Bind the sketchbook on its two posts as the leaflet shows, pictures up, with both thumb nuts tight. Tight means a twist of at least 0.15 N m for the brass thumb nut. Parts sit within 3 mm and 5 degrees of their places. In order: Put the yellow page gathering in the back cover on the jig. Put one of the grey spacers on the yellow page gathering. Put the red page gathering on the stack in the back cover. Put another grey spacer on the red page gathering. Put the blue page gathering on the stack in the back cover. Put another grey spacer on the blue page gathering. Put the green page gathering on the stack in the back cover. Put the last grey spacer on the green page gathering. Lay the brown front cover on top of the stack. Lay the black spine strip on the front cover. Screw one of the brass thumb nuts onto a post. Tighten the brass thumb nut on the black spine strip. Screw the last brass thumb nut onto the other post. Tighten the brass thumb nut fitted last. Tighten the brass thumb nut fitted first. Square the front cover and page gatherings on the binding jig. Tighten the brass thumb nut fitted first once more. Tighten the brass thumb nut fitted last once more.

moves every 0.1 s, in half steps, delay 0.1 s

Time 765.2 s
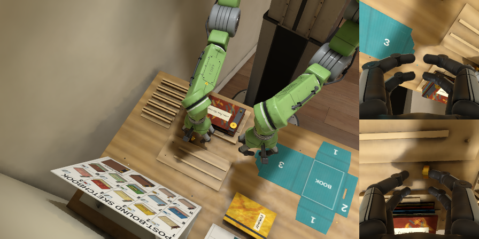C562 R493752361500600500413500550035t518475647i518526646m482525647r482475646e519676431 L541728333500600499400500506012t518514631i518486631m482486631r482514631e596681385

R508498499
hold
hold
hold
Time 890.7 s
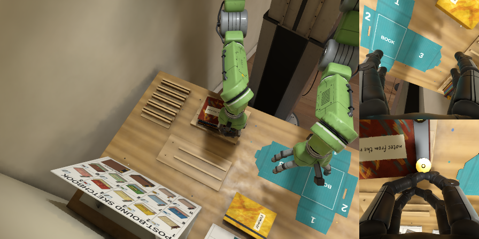C562 R523739356499600501590501457000t518505640i518507646m482497643r482491649e527682434 L571715314500600500400500506126t518574647i518426647m482426647r482574647e600673383

hold
hold
hold
hold
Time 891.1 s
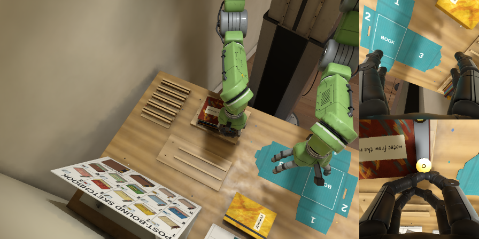C562 R523739356499600501590501457000t518505640i518507646m482497643r482491649e527682434 L571715314500600500400500506126t518574647i518426647m482426647r482574647e599673383

hold
hold
hold
hold
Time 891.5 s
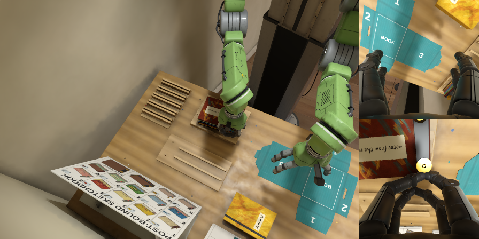C562 R523739356500600501590501457000t518505640i518507646m482497643r482491649e527682434 L571715314500600500400500506126t518574647i518426647m482426647r482574647e599673383

hold
hold
hold
hold
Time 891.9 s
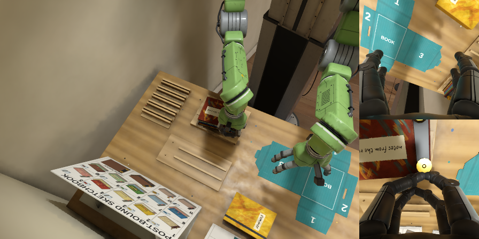C562 R523739356500600501590501457000t518505640i518508646m482497643r482491649e527683434 L571715314500600500400500506126t518574647i518426647m482426647r482574647e599673383

Rm500476484r500539475
Rm500477485r500537476
hold
Rr500537475
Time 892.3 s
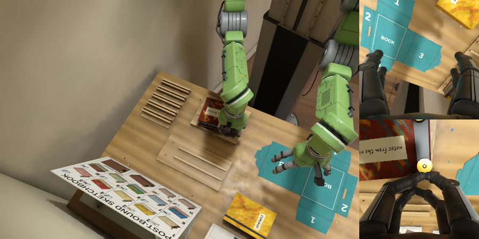C562 R523739356500600500590501457000t518505640i518508646m482497643r482491649e527683434 L571715314500600500400500506126t518574647i518426647m482426647r482574647e599673383

hold
hold
hold
hold
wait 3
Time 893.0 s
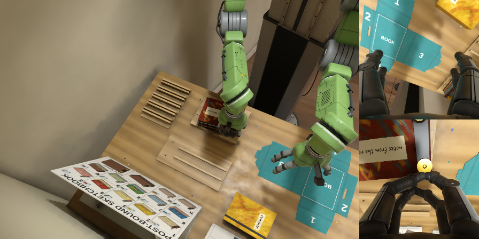C562 R523739356500600500590500457000t518505640i518508646m482497643r482491649e527683434 L571715314500600500400500506126t518574647i518426647m482426647r482574647e599673383

hold
hold
hold
hold
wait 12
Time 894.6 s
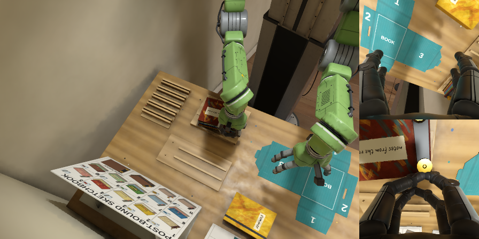C562 R523739356500600500590500457000t518505640i518508646m482497643r482491649e527683434 L571715314500600500400500506126t518574647i518426647m482426647r482574647e599673383

hold
hold
hold
hold
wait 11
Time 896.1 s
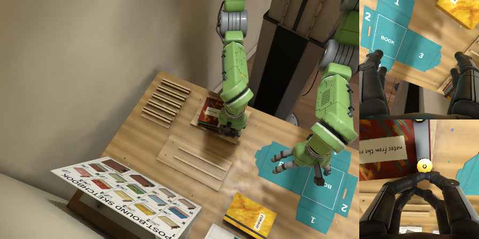C562 R523739356500600500590500457000t518505640i518508646m482497643r482491649e527683434 L571715314500600500400500506126t518574647i518426647m482426647r482574647e599673383

hold
hold
hold
hold
hold
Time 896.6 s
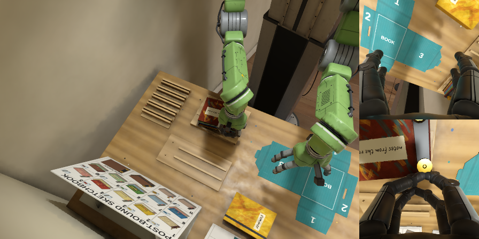C562 R523739356500600500590500457000t518505640i518508646m482497643r482491649e527683434 L571715314500600500400500506126t518574647i518426647m482426647r482574647e599673383

hold
hold
hold
hold
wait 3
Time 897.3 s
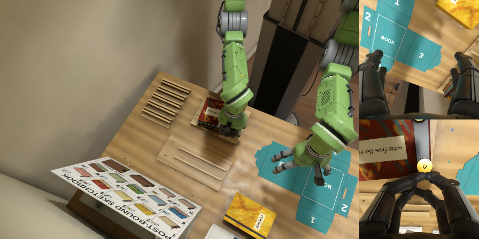C562 R523739356500600500590500457000t518505640i518508646m482497643r482491649e527683434 L571715314500600500400500506126t518574647i518426647m482426647r482574647e599673383

hold
hold
hold
hold
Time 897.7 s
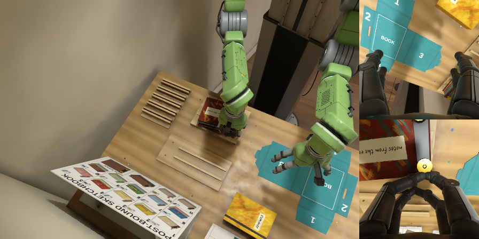C562 R523739356500600500590500457000t518505640i518508646m482497643r482491649e527683434 L571715314500600500400500506126t518574647i518426647m482426647r482574647e599673383

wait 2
R502506510
R503502507t500502499i500476486m500485490r500529481
R503500507t500484505i500498496m500507500r500506493
R504498505t500466507i500519501m500530504r500482498
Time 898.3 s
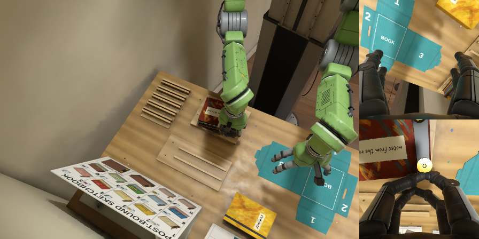C562 R523738356500600501590501457000t518504639i518508645m482498642r482491648e527682434 L571715314500600499400500506126t518574647i518426647m482426647r482574647e599673383

R504498505t500470507i500524501m500533504r500475500
Rt500478502i500527502
hold
Ri500506500
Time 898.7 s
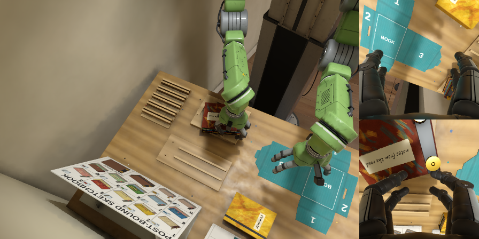C562 R524738356499600500590501457046t518470646i518532646m482530647r482470647e528682434 L571715314500600499400500506126t518574647i518426647m482426647r482574647e599673383

Ri500500501
hold
Ri500498500
hold
hold
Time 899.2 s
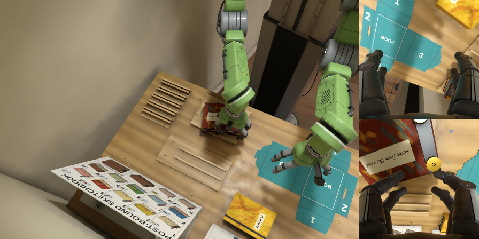C562 R524738356499600500590501457051t518467646i518534647m482533646r482467647e528682434 L571715314500600499400500506126t518574647i518426647m482426647r482574647e599673383

hold
R503498503
R509496501
R514496498500498500500
R520496496500494500500
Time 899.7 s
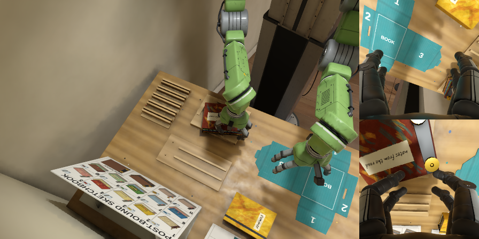C562 R525738356499600500590501457050t518467646i518533646m482533646r482467647e528682434 L571715314500600499400500506126t518574647i518426647m482426647r482574647e599673383

R521498498500484500500
R522498500500474500500
R523498503500468500500
R522498506500466500500
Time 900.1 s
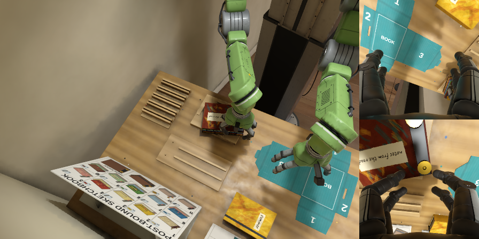C562 R529738355499600501595501469050t518467646i518533646m482533646r482467647e529682433 L571715314500600499400500506126t518574647i518426647m482426647r482574647e599673383

R518500506500466500500
R513500505500466500500
R510500504499466498500
R509500507499468498500
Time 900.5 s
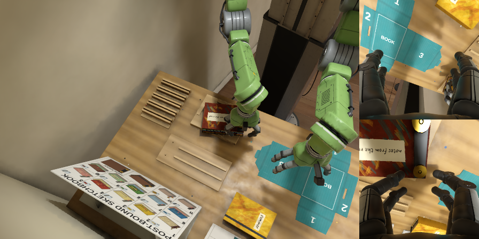C562 R533738356498600500600502493050t518467646i518533646m482533646r482467647e530682434 L571715314500600499400500506126t518574647i518426647m482426647r482574647e599673383

R508502508500468500500
R507502506500470500500
R504502505500478500500
R502502504500486500500
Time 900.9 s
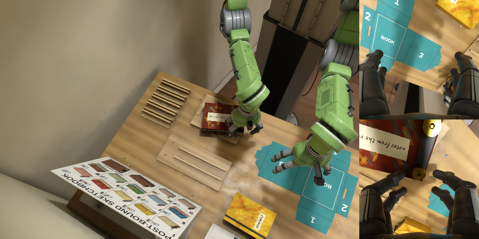C562 R535738357499600500599501515050t518467646i518533646m482533646r482467647e530682434 L571715314500600499400500506126t518574647i518426647m482426647r482574647e599673383

R502502504500492500500
hold
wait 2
R499502503t500504500i500495500m500495500r500505500
R499504503
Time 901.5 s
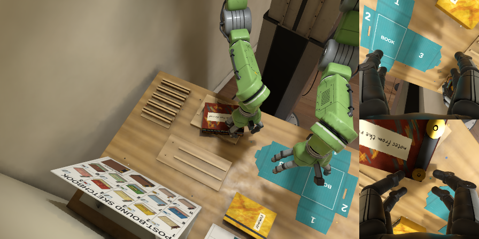C562 R535739357499600500598501520050t518467646i518533646m482533646r482467647e530682435 L571715314500600499400500506126t518574647i518426647m482426647r482574647e599673383

Rt500505500i500495500m500495500r500506500
R499500503t500505500i500495500m500495500r500505500
Rt500502500i500497500m500497500r500504499
Rt500509498i500486497m500486497r500514496
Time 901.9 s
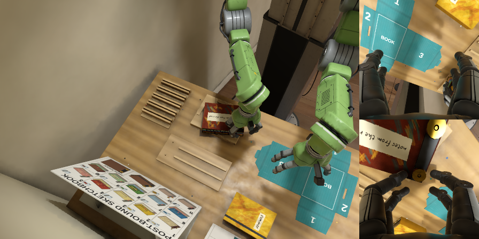C562 R535739357499600500598501520039t518473646i518527647m482527646r482473647e530682435 L571715314500600499400500506126t518574647i518426647m482426647r482574647e599673383

Rt500504500i500496500m500496500r500503500
Rt500504501i500496501m500496501r500503501
Rt500502501i500503501m500498501r500501502
Rt500504500m500496500r500504500
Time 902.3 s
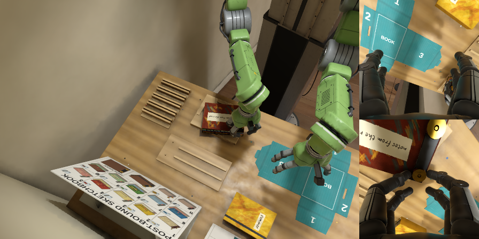C562 R535739357499600500598501520026t518479647i518521647m482520647r482480646e530682435 L571715314500600499400500506126t518574647i518426647m482426647r482574647e599673383

Rt500505500m500495500r500505500
Rt500505500m500495500r500505500
Rt500499500m500496500r500505500
Rm500495500r500505500
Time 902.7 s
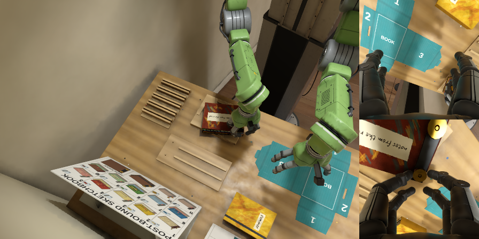C562 R534739357499600500598501520024t518483647i518523647m482514647r482485647e530682435 L571715314500600499400500506126t518574647i518426647m482426647r482574647e599673383

Rm500495500r500505500
Rm500495500r500505500
Rm500495500r500505500
Rm500495500r500505500
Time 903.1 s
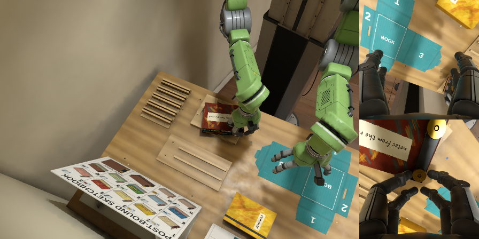C562 R535739357499600500598501520027t518481647i518523647m482509647r482491647e530682435 L571715314500600499400500506126t518574647i518426647m482426647r482574647e599673383

Rt500503499i500495499m500496498r500504498
Rt500507498i500490497m500492496r500508496
Rt500505500i500496500m500497500r500503500
Rt500501500m500497499r500503499
Rt500504498i500492498m500492496r500509496
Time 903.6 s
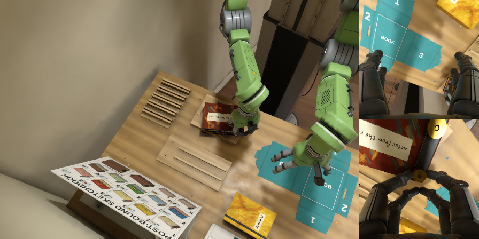C562 R535739357499600500598501520022t518483647i518521647m482507647r482493647e530682435 L571715314500600499400500506126t518574647i518426647m482426647r482574647e599673383

Rt500508496i500486495m500486493r500514493
Rt500510496i500486495m500485493r500515493
Ri500486495m500485493r500515493
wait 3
Rt500508497i500489496m500488494r500513494
Rt500505499i500493498m500492497r500508497
hold
hold
Rt500507497i500491497m500490495r500511495
Rt500508497i500489496m500488494r500513494
Ri500488496m500487494
Rt500509497m500487494r500514494
R498498501500502500500
R496498502500506500500
R494498502500506500500
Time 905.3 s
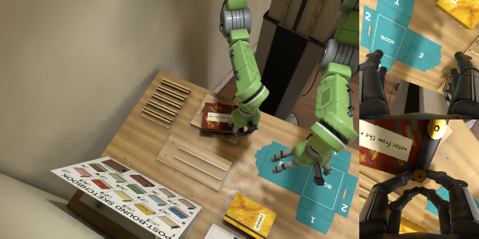C562 R534739357499600500598501519020t518484646i518519646m482506646r482495647e530682435 L571715314500600499400500506126t518574647i518426647m482426647r482574647e599673383

R494498502498506501500t500506498i500490497m500489495r500511495
R494498500498506501500
R494500502500506500500
R494498502500506500500
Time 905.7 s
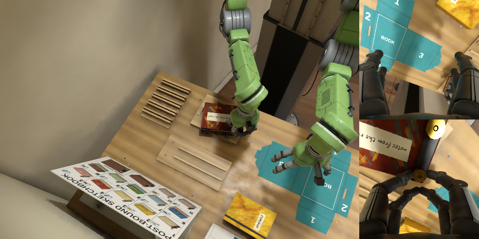C562 R533739357499600500599501515020t518484646i518520646m482506646r482495647e530682435 L571715314500600499400500506126t518574647i518426647m482426647r482574647e599673383

R497498503500506500500
R497498503
R499500503500502500500
hold
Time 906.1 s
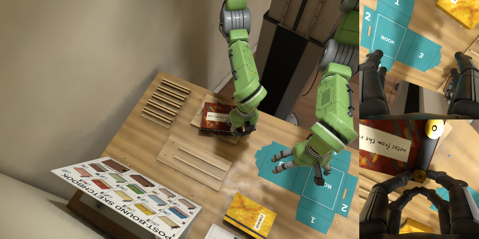C562 R533739357499600500599501511020t518484646i518520646m482506646r482495647e530682435 L571715314500600499400500506126t518574647i518426647m482426647r482574647e599673383

hold
Rt500505498i500492497m500491496r500508496
R499498503t500502499i500497499m500497499r500503499
Rt500499500i500501500m500501500r500499500
Rt500499500i500501500m500501500r500499500
Rt500498500i500501500m500502500r500498500
Rt500497500i500502500m500502500r500498500
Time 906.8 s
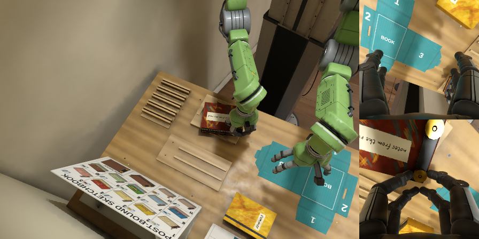C562 R533739357499600500599501511024t518482646i518522647m482508647r482493647e530682435 L571715314500600499400500506126t518574647i518426647m482426647r482574647e599673383

Rt500494500i500505500m500507500r500493500
Rt500489500i500510500m500518500r500483500
Rt500485500i500515500m500522500r500477499
Rt500483500i500517500m500523500r500477499
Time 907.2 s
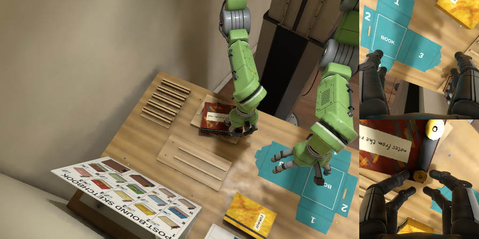C562 R533739357499600500599501511040t518473646i518529647m482519647r482482647e530682435 L571715314500600499400500506126t518574647i518426647m482426647r482574647e599673383

Rt500483500i500518500m500521500r500479500
Rt500483500i500519500m500519500r500480500
Rt500483500i500519500m500519500r500481500
Rt500483500i500518499m500518499r500482499
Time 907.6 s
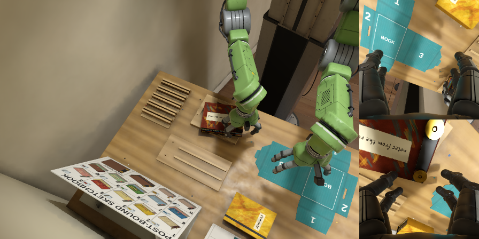C562 R533739357499600500599501511085t518451647i518551647m482545647r482455647e530682435 L571715314500600499400500506126t518574647i518426647m482426647r482574647e599673383

Rt500484500i500518499m500518499r500482499
Rt500486501i500514500m500518500r500482500
Ri500508500m500515500r500485500
Rt500493499
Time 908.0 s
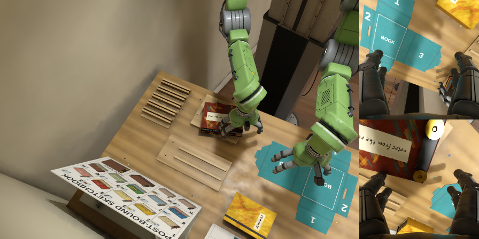C562 R533739357499600500599501511126t518430647i518573647m482569647r482432647e530682435 L571715314500600499400500506126t518574647i518426647m482426647r482574647e599673383

Rt500497499
hold
hold
R501492502
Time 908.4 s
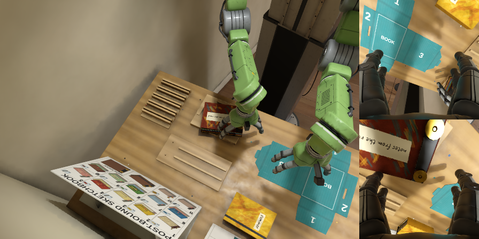C562 R533739357499600500599501511126t518426647i518574647m482574647r482426647e530682435 L571715314500600499400500506126t518574647i518426647m482426647r482574647e599673383

R501484502
R501472502
R498466505500496500500
R494474511500484500500
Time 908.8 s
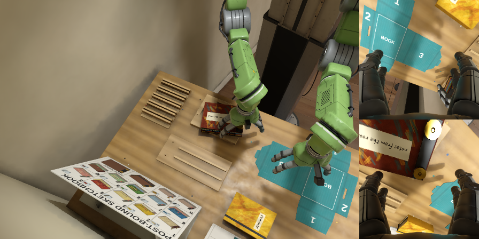C562 R533735357499600500599501511126t518426647i518574647m482574647r482426647e530682434 L571715314500600499400500506126t518574647i518426647m482426647r482574647e599673383

R487488516500470500500
R484496520500464500500
R482498520500462500500
R482496518500462500500
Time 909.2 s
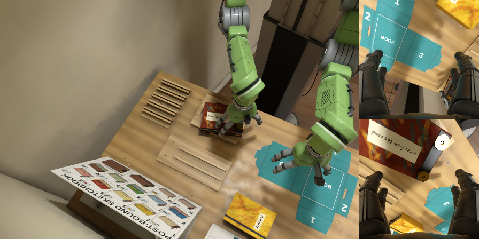C562 R530733360499600499595501531126t518426647i518574647m482574647r482426647e529681437 L571715314500600500400500506126t518574647i518426647m482426647r482574647e599673383

R482496518500462500500
R482496520500464500500
R485496521501464502500
R485498521501464502500
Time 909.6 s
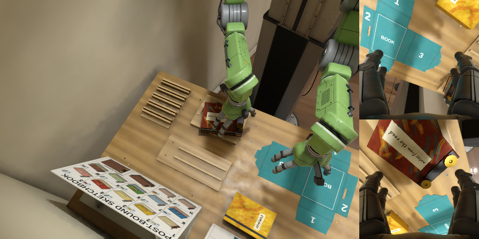C562 R527732364500600499583501555126t518426647i518574647m482574647r482426647e528681440 L571715314500600500400500506126t518574647i518426647m482426647r482574647e599673383

R486502519500462500500
R486504519500464500500
R484504520500464500500
R484504518500464500500
